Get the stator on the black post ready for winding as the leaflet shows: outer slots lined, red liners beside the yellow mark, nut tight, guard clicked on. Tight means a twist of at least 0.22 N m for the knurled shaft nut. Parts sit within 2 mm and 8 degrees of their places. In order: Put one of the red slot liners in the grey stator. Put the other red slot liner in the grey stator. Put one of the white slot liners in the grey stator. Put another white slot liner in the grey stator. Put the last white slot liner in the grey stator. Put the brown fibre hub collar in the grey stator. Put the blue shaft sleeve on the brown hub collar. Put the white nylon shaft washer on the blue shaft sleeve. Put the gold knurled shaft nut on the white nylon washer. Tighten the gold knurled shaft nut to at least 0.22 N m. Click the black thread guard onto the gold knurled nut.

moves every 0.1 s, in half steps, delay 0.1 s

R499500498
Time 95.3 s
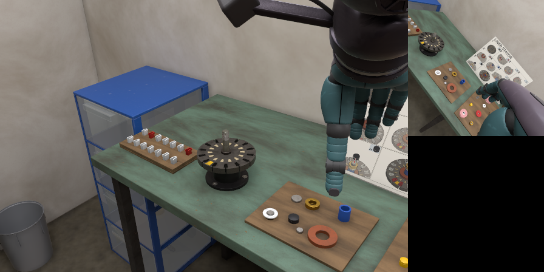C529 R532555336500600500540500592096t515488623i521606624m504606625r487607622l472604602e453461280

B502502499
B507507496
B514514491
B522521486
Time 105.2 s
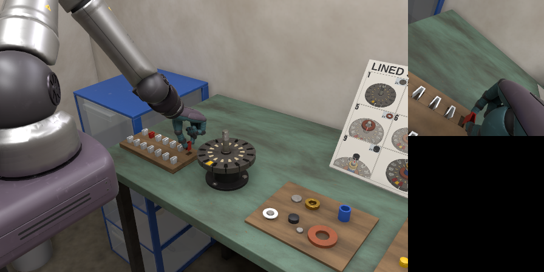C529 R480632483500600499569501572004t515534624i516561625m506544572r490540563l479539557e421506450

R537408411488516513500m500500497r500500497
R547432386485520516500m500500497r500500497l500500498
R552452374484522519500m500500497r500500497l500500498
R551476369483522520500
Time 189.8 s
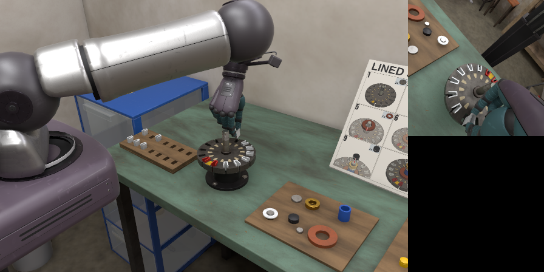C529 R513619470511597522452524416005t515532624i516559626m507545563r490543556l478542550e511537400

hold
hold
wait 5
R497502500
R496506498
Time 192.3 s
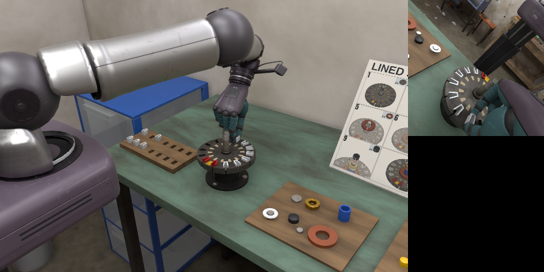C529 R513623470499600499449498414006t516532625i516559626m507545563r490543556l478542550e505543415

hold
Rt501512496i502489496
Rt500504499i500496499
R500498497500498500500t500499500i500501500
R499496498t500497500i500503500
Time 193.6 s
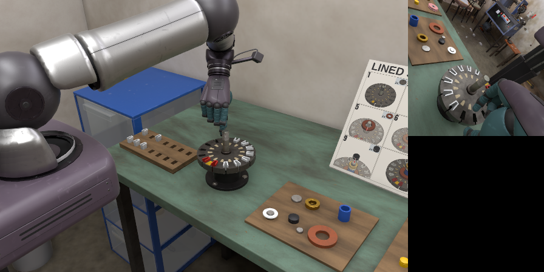C529 R504619475499600498489498401017t515525625i515569626m506544571r490541563l478540556e499534423

R448500531500420500500m500500502
R449500530500420500500m500500502r500500502l500500502
R448500529500422500500m500500502r500500501
R447500530501422502500
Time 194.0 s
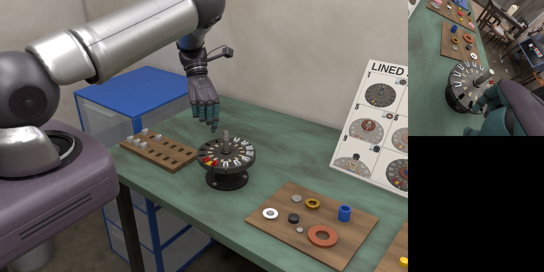C529 R496619481500600498534498406017t515525625i515569626m506544573r490540566l478540558e494529429

R447500530501422502500l501500501
R445502531503420500500
R447504530502420499500
R447504530502422499500l500499501
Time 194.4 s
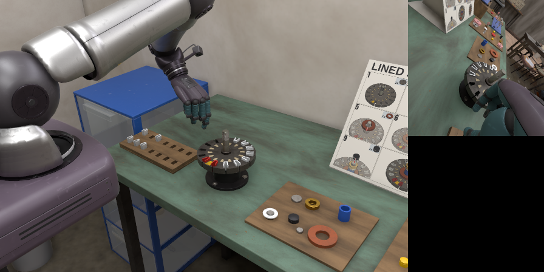C529 R487620486500600499571499429016t515525625i515568626m506544574r490540566l479540559e490525432

R447506530500422500500
R447504530501422502500
R448506529501420502500e490486503
R448508529501420502500e494488500
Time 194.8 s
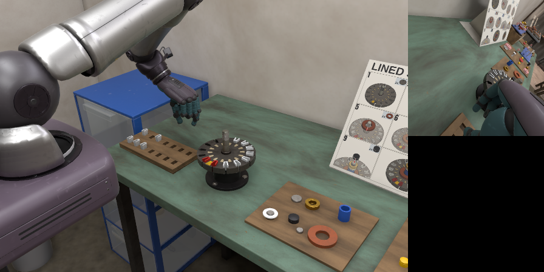C529 R478621492500600499594499466016t515525625i515568626m506544574r490540566l478539560e487521434

R447508527501420502500e494490500
R447508527500422500500e496488498
R448510529502422499500e497492500
R447514530501422502500
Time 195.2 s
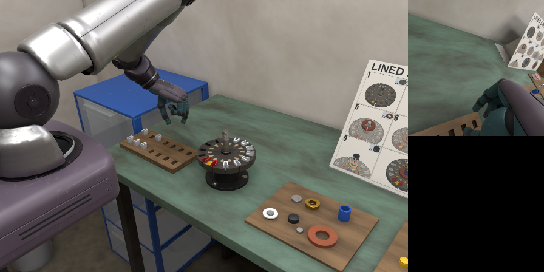C529 R471622496500600499600500505016t515525625i515568626m506544574r490540566l478539560e485519434

R448518531501422502500
R448522529501422502500
R450528527501426502500
R454534526501434502500
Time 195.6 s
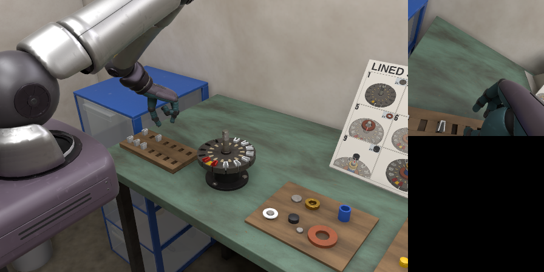C529 R462626502500600499586500551016t515525625i515568626m506544574r490540566l478539560e485519434

R463538518501450502500
R475538514501466502500
R485528507
R494516502e504522505
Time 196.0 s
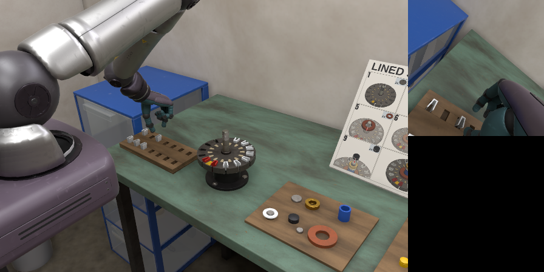C529 R456632506500600499568500573016t515525625i515568626m506544574r490540566l478539560e485521435

R497506500
hold
hold
hold
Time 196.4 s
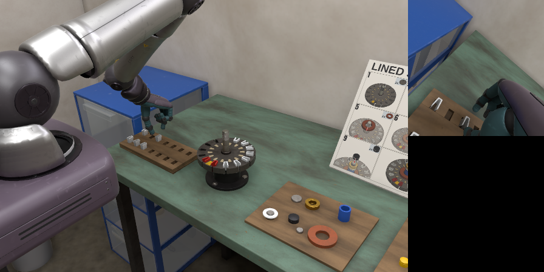C529 R455633506500600500567501574016t515525625i515568626m506544574r490540566l478539560e486524435

hold
hold
R502498496
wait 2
R502512496502498499500
R499524496
R499532496
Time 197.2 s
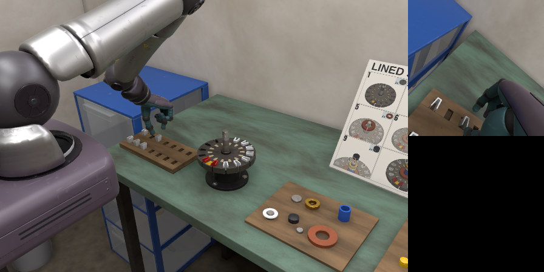C529 R455634506500600500567500574016t515525625i515568626m506544574r490540566l478539560e486524435

R497528497
R500520497500500500500
R500514497
hold
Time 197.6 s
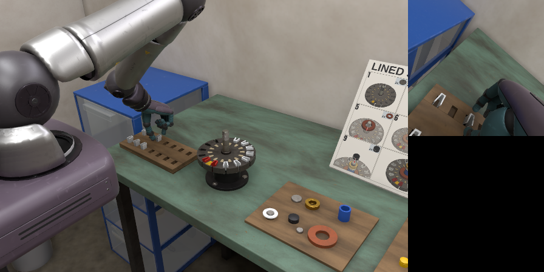C529 R455638506500600500567500574016t515525625i515568626m506544574r490540566l478539560e486527437

hold
hold
hold
Rt500505500i500494500
hold
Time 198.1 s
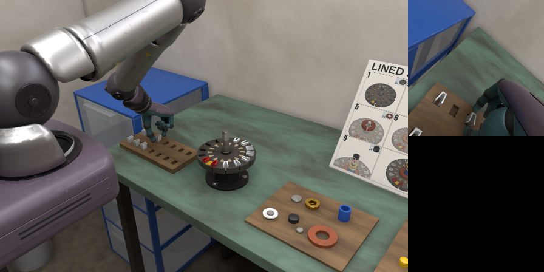C529 R455640506500600500567500574016t515525625i515568626m506544574r490540566l478539560e485528437

R500498497500502500500t500505500i501493500
Rt500505500i501493500
Rt500504500i501494500
R500494497500502500500t500501499i500497499
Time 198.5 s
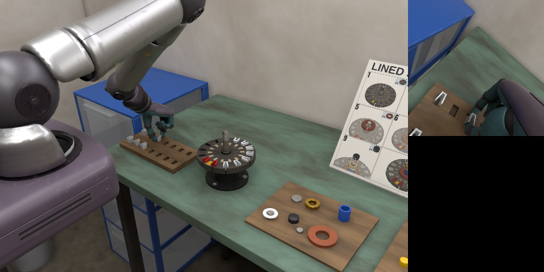C529 R455640506500600500567500574007t515531625i516561626m506544574r490540566l478539560e485528437

R500476497t500506498i501493497m500500499r500500499l501500499
R503454495500504500500t501512496i502488495m500500497r500500497l501500497
R518430484498518501500t501515496i502486495
R534418476497538503500m500500497r500500497l501500497e508446469
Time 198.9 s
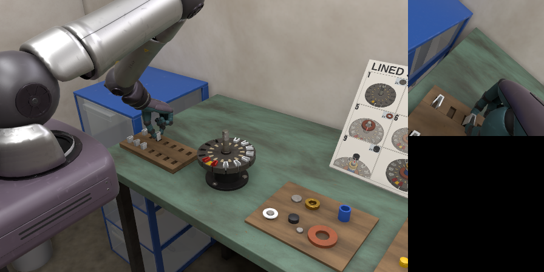C529 R455637506500600500568500573006t515531624i516559625m506544573r490540565l479539559e485526437

R549426466497558505500m500500497r500500497l501500497e511458470
R556442460497570505500m500500497r500500497e510472475
R557458459495578507500m500500497r500500497l500500498e510486484
R557468459495580507500m500500497r500500497l500500498
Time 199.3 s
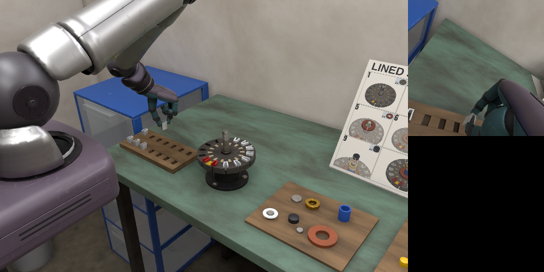C529 R463624501497600499587503549005t515532624i516559625m507544569r490540561l479539555e487518432

R556476460497582508500
R557480459498582507500m500500497r500501498l500501498
R557484459498582507500
R557486459499582508500m500500497
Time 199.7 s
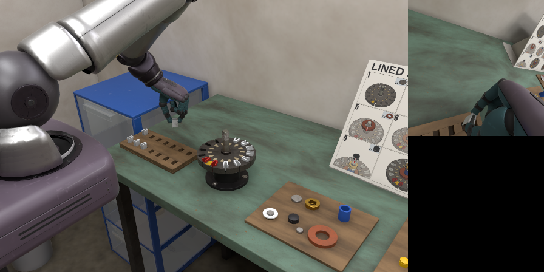C529 R472621495492600500600508505005t515532624i516559625m507544566r491540558l479540552e489517429

R556488460499582508500r499501499l500501499
R556490460501580507500
R553490460501580507500
R554492459504580507500m500501499r500501499l500501499e529516472
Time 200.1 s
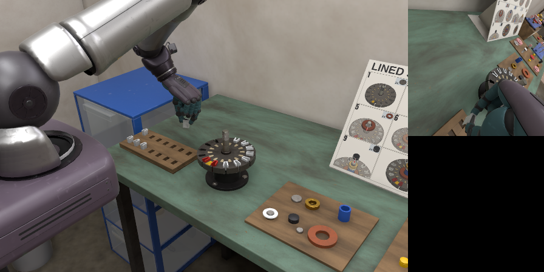C529 R481619489489599505591512461005t515532624i516559625m507544564r490541557l478541551e491518427

R556492457504582507500
R559494458505582506500
R557496456505582506500r500502499
R557496456507580505500
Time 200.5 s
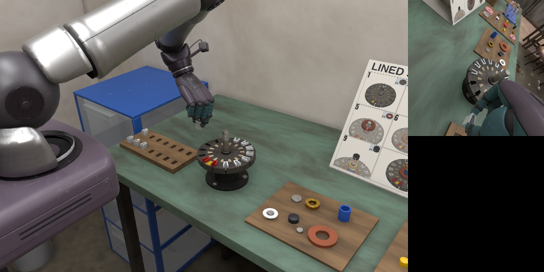C529 R490618483489599512564517425006t515532624i516559625m507545563r490542556l478542551e496520422

R556498457507580505500
R554500459507580502500
R551502459507576502500
R547504462507570502500
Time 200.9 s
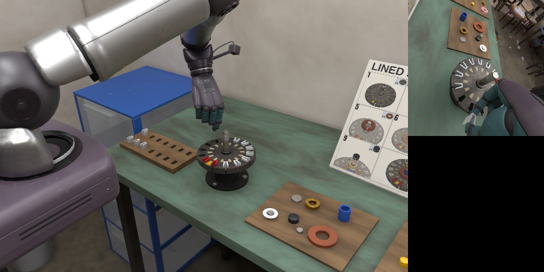C529 R499618476494598520524521405006t515532624i516559625m507545563r490543556l478542551e501521415

R539506469504556502500
R529508475504540502500
R518506484503524500500
hold
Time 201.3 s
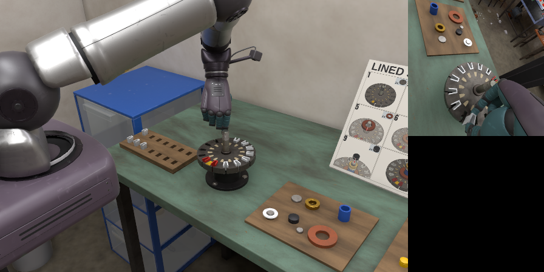C529 R506619472500597524495524403006t515532624i516559625m507545563r490543556l478542551e504522409

R503500495
hold
hold
hold
hold
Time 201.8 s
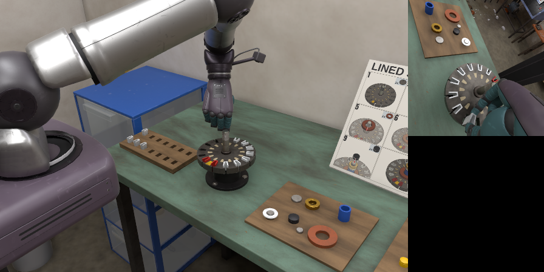C529 R507619471501597524492524403006t515532624i516559625m507545563r490543556l478542551e505522408

hold
hold
R496498498
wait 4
R500504500
R500508500
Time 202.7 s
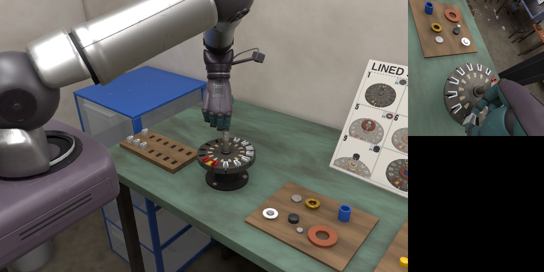C529 R506619471501597524492524403006t515532624i516559625m507545563r490543556l478542551e505522408

R500512497
R499510493
R499506490
R500502487t502514496
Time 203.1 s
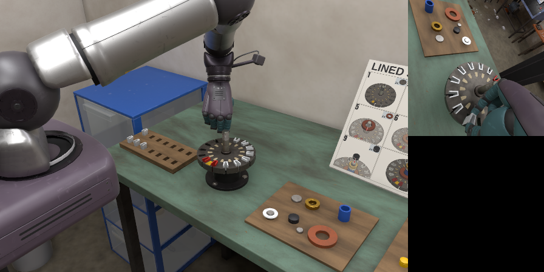C529 R506621471501597524492524403006t515532624i516559625m507545563r490543556l478542551e505523408

R499500490496500501500
R499498493490500501500
R500500500480500501500
R500502506472500501500
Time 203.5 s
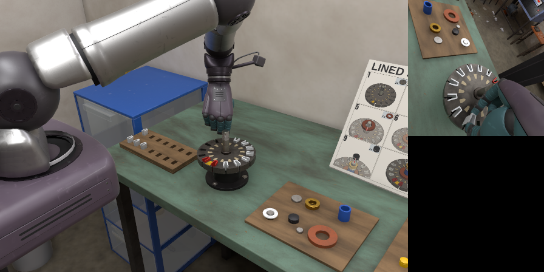C529 R506621470501598521492521403006t515532624i516559625m507545563r490543556l478542551e505523408

R499506508467500502500
R499508511467500502500
R499510508474500501500
R498510504483500502500
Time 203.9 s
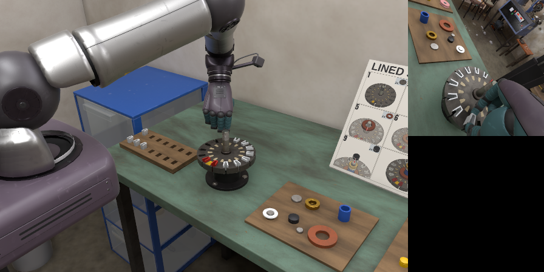C529 R506622471500600504491504400006t515532624i516559625m507545563r490543556l478542551e502528417

R498508501490500501500
hold
hold
hold
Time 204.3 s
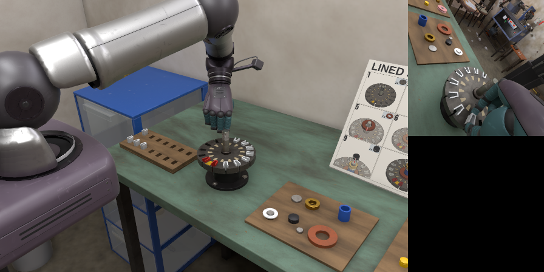C529 R506624471499600498491498400006t516532624i516559625m507545563r490543556l478542551e499532422

hold
Rt501507498i501494498
Rt500501500i500499500
Rt500498500i500502500
R500496500500498500500t500496500i500504500
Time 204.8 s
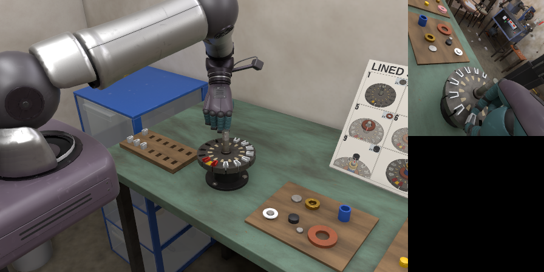C529 R506624471499600498492498400006t516531624i516560625m507545563r490543556l478542551e499532423

R494482502500492500500t500493500i500508500m500500502r500499502l500499501
R485468505500484500500m500498506r500496504l501498505
R465464511502466499500t500498500m500499504r500499505l500499504
R449470517502446499500m500499508r500499503l501498504
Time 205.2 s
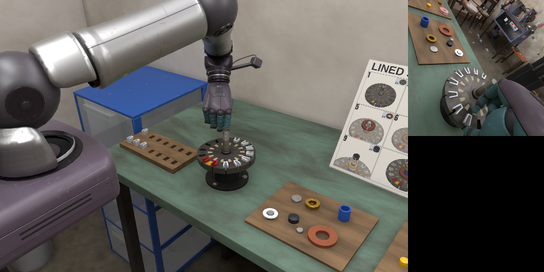C529 R506622472499600498495498400016t515525625i516567626m507545565r490542557l478540552e499531423

R436480523500430500500r500501505l500499504
R431488525500424500500l501499504
R432492522500422500500m499500502l500501503
R433494520501422502500m499500502r500500502l500500502e477476517
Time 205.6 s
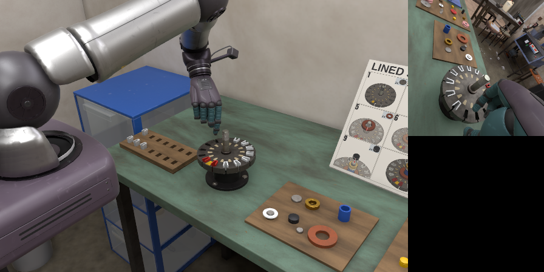C529 R497618475500600498528498404016t515525624i516569626m507544573r490541563l478539558e495525426

R433496520501420502500l500500501
R434498522501420502500m500500501r500499501
R434502522502420499500r500499501
R434502522502422499500
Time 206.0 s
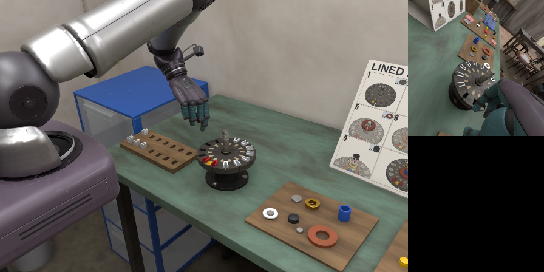C529 R486618479500600499567499425016t515525624i516569626m506543574r490541565l478539559e491520428

R434504522500422500500
R434504522501422502500
R434506522501420502500
R434508522501420502500
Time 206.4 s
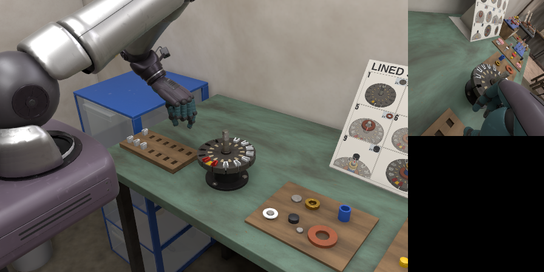C529 R476618483501600499592499461016t515525624i516569626m506543574r490540566l478539559e487517431

R434510522500420500500e488492508
R436510521500420500500
R436512521501420502500
R433514520501420502500
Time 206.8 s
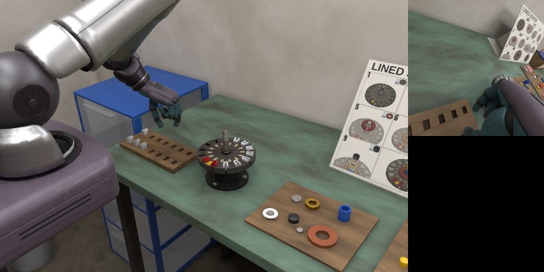C529 R465620488501600499600499505016t515525624i516569626m506543574r490540566l478539559e485515432

R432520522501422502500
R432528522501422502500
R433538520501426502500e496520514
R441546517501434502500e500530516
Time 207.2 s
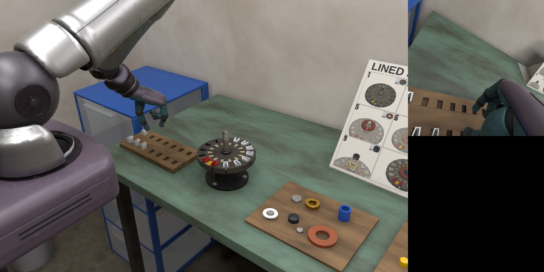C529 R454623492500600499588500547016t515525624i516569626m506543574r490540566l478539559e483514433

R455548512501452502500e502536517
R471544509501470502500e499534517
R485532505500484500500e500528513
R494518500e501518507
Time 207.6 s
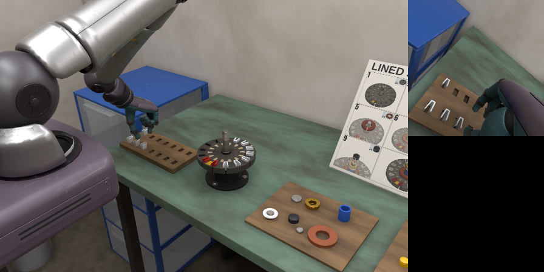C529 R446631494500600500569500572016t515525624i516569626m506543574r490540566l478539559e483519436

Re500508503
hold
R500500497
hold
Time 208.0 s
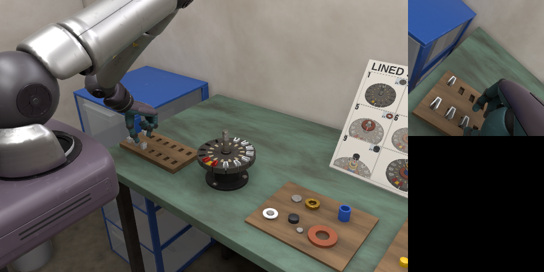C529 R445633495500600499567500574016t515525624i516569626m506543574r490540566l478539559e483521437

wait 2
R499510498
R499522498
R499530498
R499530498
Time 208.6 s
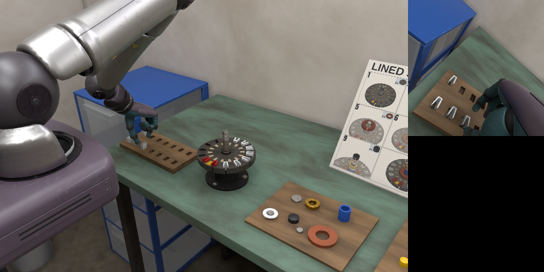C529 R445635495500600499567501574016t515525624i516569626m506543574r490540566l478539559e482522438

R500522497
R499514496
hold
hold
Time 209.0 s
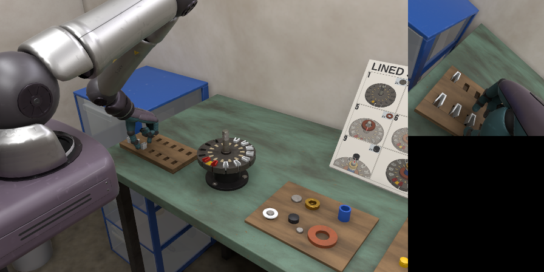C529 R445639495500600499567501574016t515525624i516569626m506543574r490540566l478539559e482525439

hold
hold
Rt500505500i500494500
hold
Rt500505500i500494500
